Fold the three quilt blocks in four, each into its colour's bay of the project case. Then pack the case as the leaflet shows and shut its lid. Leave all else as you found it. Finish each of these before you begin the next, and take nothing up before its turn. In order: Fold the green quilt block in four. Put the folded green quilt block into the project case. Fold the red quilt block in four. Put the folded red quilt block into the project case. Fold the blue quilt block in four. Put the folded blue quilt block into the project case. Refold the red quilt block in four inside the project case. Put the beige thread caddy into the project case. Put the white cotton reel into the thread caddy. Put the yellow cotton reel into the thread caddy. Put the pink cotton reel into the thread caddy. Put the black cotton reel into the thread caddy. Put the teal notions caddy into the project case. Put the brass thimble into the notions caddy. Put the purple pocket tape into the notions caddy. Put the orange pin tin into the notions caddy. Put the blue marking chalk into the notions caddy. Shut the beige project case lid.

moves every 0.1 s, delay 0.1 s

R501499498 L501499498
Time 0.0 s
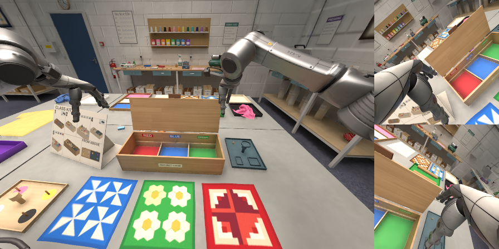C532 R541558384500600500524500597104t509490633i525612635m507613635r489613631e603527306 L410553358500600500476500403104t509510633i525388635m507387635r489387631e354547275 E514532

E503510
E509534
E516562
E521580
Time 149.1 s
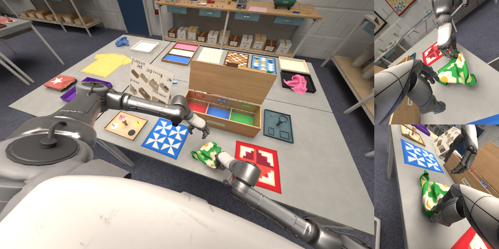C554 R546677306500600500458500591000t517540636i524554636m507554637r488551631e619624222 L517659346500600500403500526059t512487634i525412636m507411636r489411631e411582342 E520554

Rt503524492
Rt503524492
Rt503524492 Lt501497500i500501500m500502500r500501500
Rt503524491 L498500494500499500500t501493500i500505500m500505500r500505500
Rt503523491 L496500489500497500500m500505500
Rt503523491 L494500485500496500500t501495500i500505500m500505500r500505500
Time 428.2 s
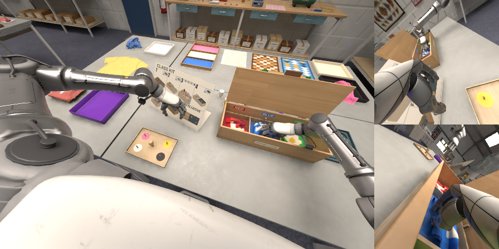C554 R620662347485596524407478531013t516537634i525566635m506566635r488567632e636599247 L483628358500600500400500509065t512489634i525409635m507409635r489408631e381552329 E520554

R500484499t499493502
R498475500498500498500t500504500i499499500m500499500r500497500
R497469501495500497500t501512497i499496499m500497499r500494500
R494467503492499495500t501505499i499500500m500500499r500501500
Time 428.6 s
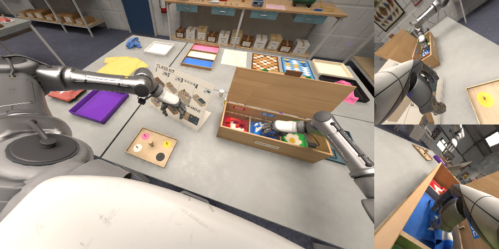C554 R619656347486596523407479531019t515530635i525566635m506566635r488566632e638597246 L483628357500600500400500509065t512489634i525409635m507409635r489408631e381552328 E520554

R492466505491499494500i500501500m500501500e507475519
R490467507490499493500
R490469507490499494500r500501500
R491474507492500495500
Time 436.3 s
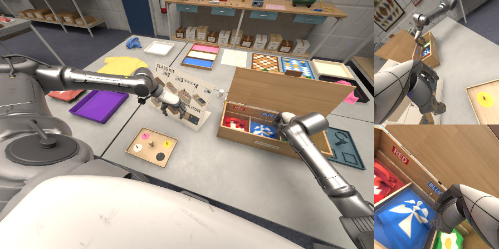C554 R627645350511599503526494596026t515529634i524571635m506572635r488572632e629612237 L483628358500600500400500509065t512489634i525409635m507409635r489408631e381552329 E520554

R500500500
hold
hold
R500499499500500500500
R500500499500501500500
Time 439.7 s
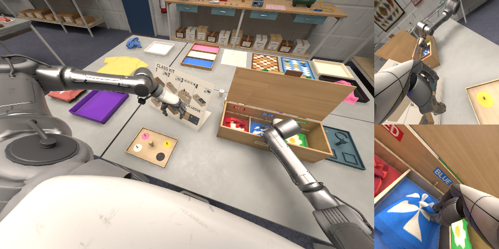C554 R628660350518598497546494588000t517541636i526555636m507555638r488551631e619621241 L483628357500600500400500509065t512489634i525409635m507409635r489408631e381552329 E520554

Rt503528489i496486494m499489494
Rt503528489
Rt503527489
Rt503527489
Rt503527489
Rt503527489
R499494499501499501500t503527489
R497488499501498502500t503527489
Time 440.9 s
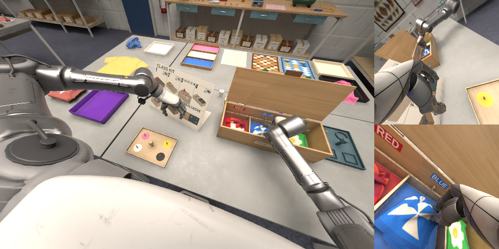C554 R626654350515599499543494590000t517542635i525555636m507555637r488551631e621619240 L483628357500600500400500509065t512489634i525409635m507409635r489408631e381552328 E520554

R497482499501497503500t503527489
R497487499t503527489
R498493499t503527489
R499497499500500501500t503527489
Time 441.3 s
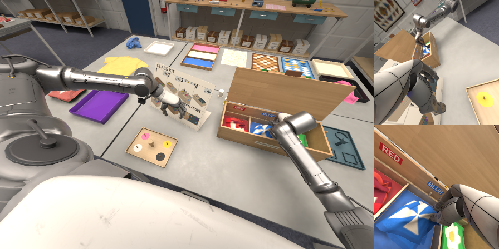C554 R624647350512599501540494591000t517542635i525555636m507555637r488551631e624616240 L483628358500600500400500509065t512489634i525409635m507409635r489408631e381552329 E520554

Rt503527489
Rt503527489
Rt503527489
Rt503527489
R500497499t503527489
R498491499501499503500t503527489
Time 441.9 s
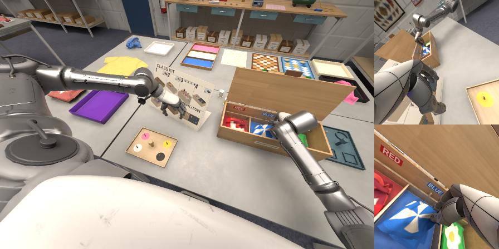C554 R624646350511599501540495591000t517542635i525555636m507555637r488551631e624616240 L483628357500600500400500509065t512489634i525409635m507409635r489408631e381552329 E520554

R495483500502498506500t503527489
R492475500502498509500t503527489
R489470500502497511500t503527489
R488468501502497512500t503527489
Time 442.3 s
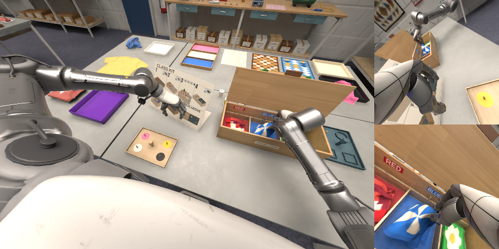C554 R622640351503600503539496592000t517542635i525555636m507555637r488551631e625615241 L483628357500600500400500509065t512489634i525409635m507409635r489408631e381552329 E520554

R488469501502497512500t503527489
R486470501502497511500t503527489
R485470501502497511500t503527489
R484470501503497511500t503527489
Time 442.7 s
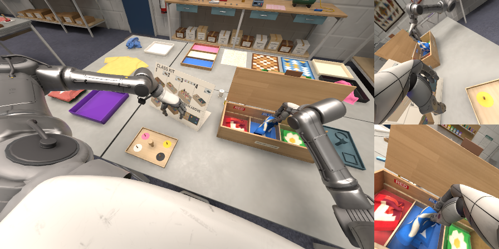C554 R615627351486599506535499594000t517542635i525555636m507555637r488551631e627612243 L483628357500600500400500509065t512489634i525409635m507409635r489408631e381552329 E520554

R483471501503497511500t503527489
R483472501503497511500t503527489
R482472501504496511500t503527489
R481474501504497510500t503527489
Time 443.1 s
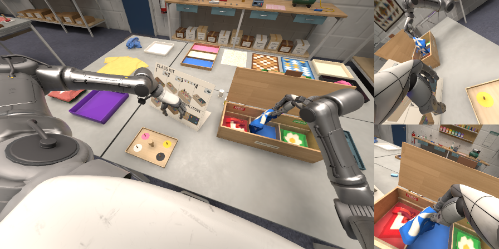C554 R608614352470595509531500595000t517542635i525555636m507555637r488551631e628610246 L483628357500600500400500509065t512489634i525409635m507409635r489408631e381552329 E520554

R481475501503497510500t503527489
R480476501503497511500t503527489
R478476500503496512500t503527489
R477477499503496512500t503527489
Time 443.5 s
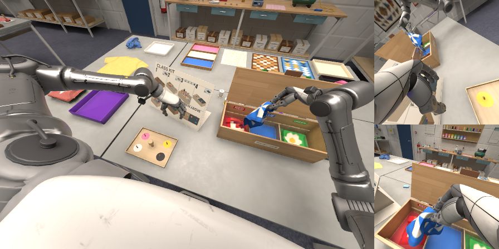C554 R599603353455588512526500597000t517542635i525555636m507555637r488551631e626610250 L483628357500600500400500509065t512489634i525409635m507409635r489408631e381552329 E520554

R477478499503496512500t503527489
R476480499502496512500t503527489
R475481498502497512500t503527489
R478485498502497510500t503527489
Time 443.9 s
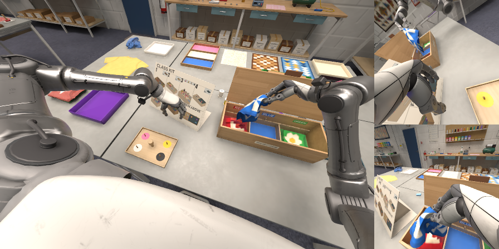C554 R588594354440579512520500598000t517542635i525555636m507555637r488551631e624611253 L483628357500600500400500509065t512489634i525409635m507409635r489408631e381552329 E520554

R484489498502498507500t503527489
R492493499502499504500t503527489
Rt503527489
R500499498500500501500t503527489
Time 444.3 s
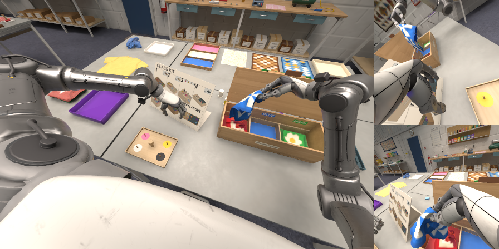C554 R580589353431572513518500598000t517542635i525555636m507555637r488551631e621613255 L483628357500600500400500509065t512489634i525409635m507409635r489408631e381552328 E520554

Rt503527489
Rt503527489
Rt503527489
Rt503527489
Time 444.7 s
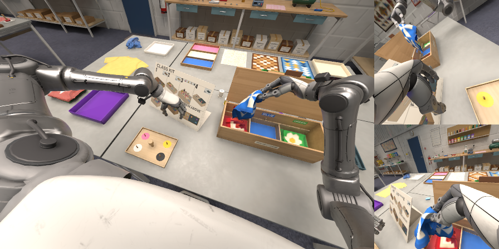C554 R580589353431571513518500598000t517542635i525555636m507555637r488551631e620613255 L483628357500600500400500509065t512489634i525409635m507409635r489408631e381552328 E520554

Rt503527489
Rt503527489
R501498499t503527489 L500498499
R501493499t503527489e501492501 L500493499e502496501
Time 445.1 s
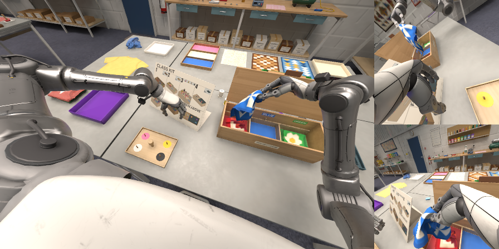C554 R580589353431571513518500598000t517542635i525555636m507555637r488551631e620613255 L483628357500600500400500509065t512489634i525409635m507409635r489408631e381552328 E520554

R500485499t503527489e501484501 L500485498e502487501
R500478498t503527489e500479502 L500478498e502480502
R500474498t503527489e501477503 L500474498e501478501
R500475498t503527489e501477503 L501475499e501479501
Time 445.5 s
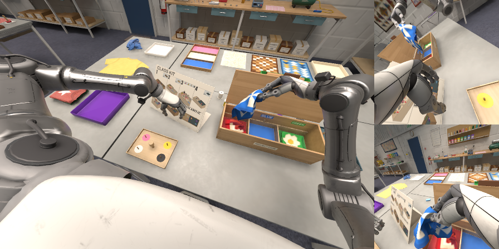C554 R580588353431571513518500598000t517542635i525555636m507555637r488551631e621612255 L483627357500600500400500509065t512489634i525409635m507409635r489408631e381551328 E520554

R500479499t503527489e500479502 L501478499e502481502
R500483499t503527489e498481500 L500482499e502483502
R500489499t503527489e497486498 L500489499e502489502
Rt503527489e498494499
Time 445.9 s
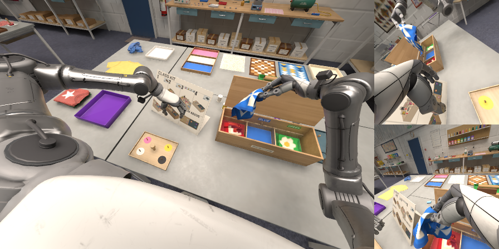C554 R580588353431571513518500598000t517542635i525555636m507555637r488551631e621612256 L483627357500600500400500509065t512489634i525409635m507409635r489408631e381551328 E520554

Rt503527489
Rt503527489
Rt503527489
Rt503527489
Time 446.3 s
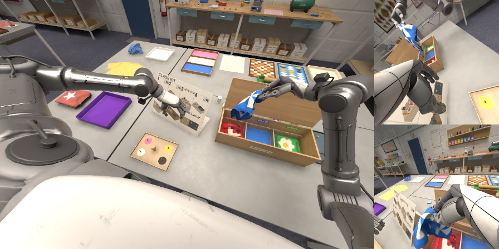C554 R580589353431571513518500598000t517542635i525555636m507555637r488551631e621613255 L483628357500600500400500509065t512489634i525409635m507409635r489408631e381552328 E520554

Rt503527489
Rt503527489
Rt503527489
Rt503527489 B496500500
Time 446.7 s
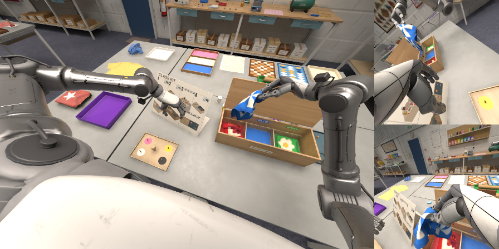C554 R580589353431571513518500598000t517542635i525555636m507555637r488551631e621613255 L483628357500600500400500509065t512489634i525409635m507409635r489408631e381552328 E520554

Rt503527489 B485500500
Rt503527489 B470501500
Rt503527489 B456502501
Rt503527489 B447502501
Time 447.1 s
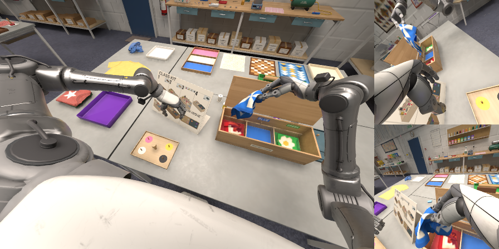C555 R580590352431571512518500598000t517542635i525555636m507555637r488551631e620613252 L483628356500600500400500509065t512489634i525409635m507409635r489408631e380552325 E520554

Rt503527489 B442502500
Rt503527489 B441502500
Rt503527489 B446501501
Rt503527489 B455501501
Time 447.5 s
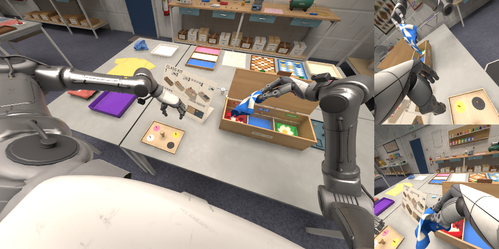C554 R580588353431571513518499598000t517542635i525555636m507555637r488551631e621613256 L483628357500600501400500509065t512489634i525409635m507409635r489408631e381552329 E520554

Rt503527489 B467501500
Rt503527489 B481501500
Rt503527489
Rt503527489
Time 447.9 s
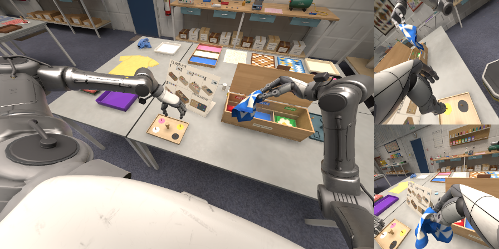C554 R581589354431571513518499598000t517542635i525555636m507555637r488551631e621613257 L484628359500600501400500509065t512489634i525409635m507409635r489408631e382553331 E520554

Rt503527489
Rt503527489
Rt503527489
Rt503527489
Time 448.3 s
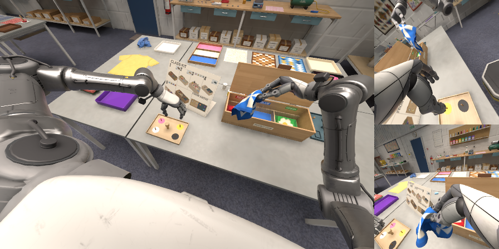C554 R580589353431571512518500598000t517542635i525555636m507555637r488551631e620613254 L483628357500600500400500509065t512489634i525409635m507409635r489408631e381552327 E520554

Rt503527489
Rt503527489
Rt503527489
Rt503527489
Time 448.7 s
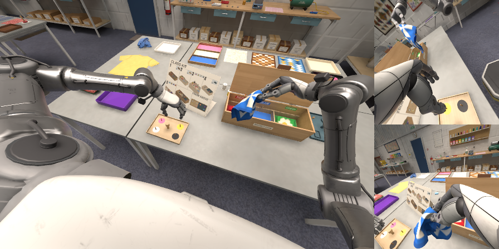C554 R580589353431571513518500598000t517542635i525555636m507555637r488551631e621613255 L483628358500600500400500509065t512489634i525409635m507409635r489408631e381552329 E520554

Rt503527489
Rt503527489
Rt503527489
Rt503527489
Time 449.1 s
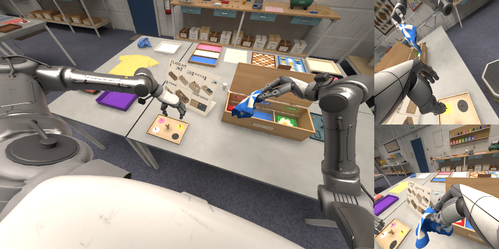C554 R580589353431571513518500598000t517542635i525555636m507555637r488551631e621613255 L483628357500600500400500509065t512489634i525409635m507409635r489408631e381552328 E520554

Rt503527489
Rt503527489
Rt503527489
Rt503527489
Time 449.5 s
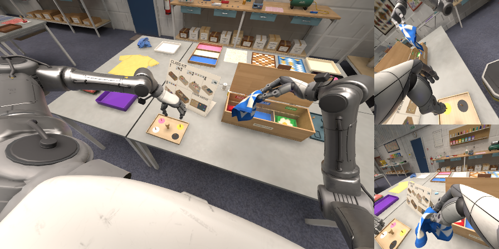C554 R580589353431571513518500598000t517542635i525555636m507555637r488551631e621613255 L483628357500600500400500509065t512489634i525409635m507409635r489408631e381552328 E520554

Rt503527489
Rt503527489
Rt503527489
Rt503527489
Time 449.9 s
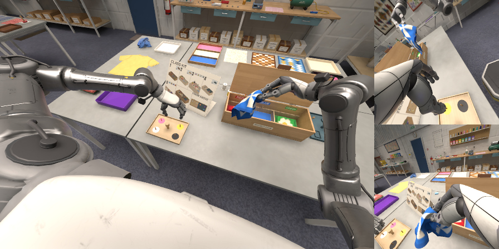C554 R580589353431571513518500598000t517542635i525555636m507555637r488551631e621613255 L483628357500600500400500509065t512489634i525409635m507409635r489408631e381552328 E520554

Rt503527489
Rt503527489
Rt503527489
Rt503527489
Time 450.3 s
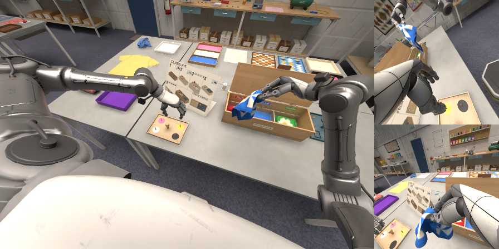C554 R580589353431571513518500598000t517542635i525555636m507555637r488551631e621613255 L483628357500600500400500509065t512489634i525409635m507409635r489408631e381552328 E520554

Rt503527489
Rt503527489
Rt503527489
Rt503527489 L501498499499499500500t500497500i500503500m500503500r500503500
Rt503527489 L505497499497496499500t501494500i500506500m500506500r500506500
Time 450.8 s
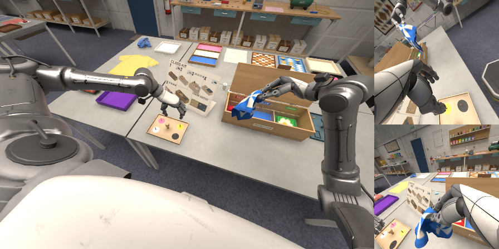C554 R580589353431571513518500598000t517542635i525555636m507555637r488551631e621613255 L483628357500600500400500509065t512489634i525409635m507409635r489408631e381552328 E520554

Rt503527489 L509496499495492498500t501491500i500509500m500509500r500509500
Rt503527489 L512495499492488497500t502490500i500510500m500510500r500510500
Rt503527489 L513494500491487497500t501491500i500505500m500505500r500505500
Rt503527489 L515493500491487496500t501497500i500505500m500505500r500505500
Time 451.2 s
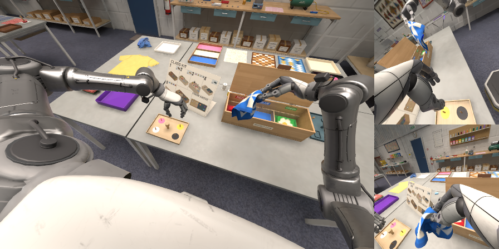C554 R580589353431571513518500598000t517542635i525555636m507555637r488551631e621613255 L487626357504599491400503495043t514479634i525419636m507420636r489419632e382553329 E520554

Rt503527489 L516493500491486496500i500501500m500501500
Rt503527489 L516495499491486496500t501490498i500507499m500505499
Rt503527489 L516495499491486496500t500498500i500502500m500501500
Rt503527489 L516496500491486497500t500493498i500504499m500503499
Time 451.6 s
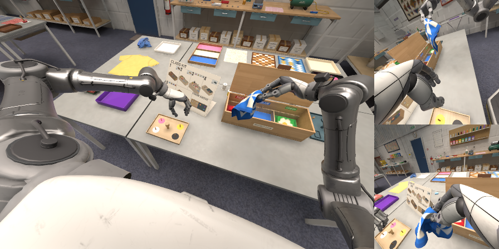C554 R580589353431571513518500598000t517542635i525555636m507555637r488551631e621613255 L494624357512597479404507474032t515472634i525425635m506424635r489422631e384556330 E520554

Rt503527489 L517496500491487497500t499504500i500498500m500499500
Rt503527489 L517496500491487496500
Rt503527489 L517497500491486496500t499504501
Rt503527489 L517498499491486496500
